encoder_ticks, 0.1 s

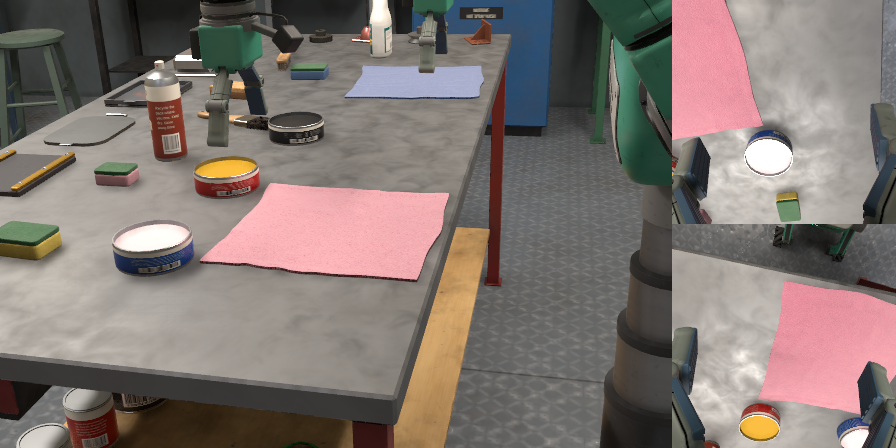R joints 153 18 46 116 -37 -61 59, 379 -127 229, 0 0 -100, 0 100 0, 116. L joints 148 -1 3 85 -1 -63 3, 556 264 233, 0 0 -100, 0 100 0, 116. Torso joints 312. Base. Camera 160 1193 533, 26 -88 -40, -96 -27 -5
3783,2256,2575,3371,1628,1350,2722,116,3733,2039,2081,3015,2037,1331,2086,116,312,0,0,2048

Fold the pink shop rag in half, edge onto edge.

3771,2260,2579,3380,1611,1357,2691,104,3742,2043,2095,3048,2025,1355,2056,104,312,0,0,2048
